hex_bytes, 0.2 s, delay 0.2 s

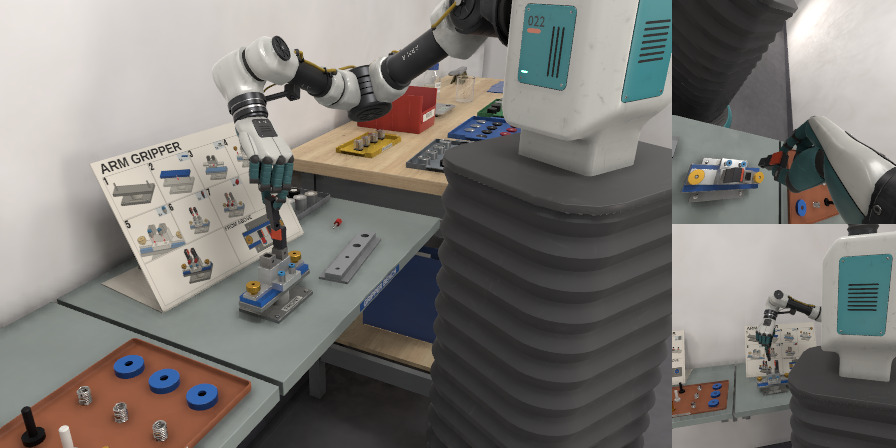R -114 368 933, -10 99 -7, 60 0 -80, 8, tips 15 31 124, 16 63 125, 7 44 67, -10 42 59, -22 40 54. Base. Camera 591, 0 41 91, 100 1 0

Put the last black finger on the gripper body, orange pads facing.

80A7B985A7B476F668FFF8007F18067FE8128078008077F38008077F47FD8027F2800800800
